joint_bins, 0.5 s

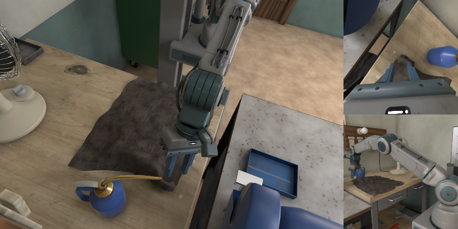R joints 75 53 -20 52 16 55 -42, 131 -752 72, -1 -38 -92, -76 -60 26, 34. Torso joints 330. Camera 162 -979 590, -16 59 -79, 93 36 8

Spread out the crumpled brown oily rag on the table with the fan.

114 131 105 127 132 130 206 87 128
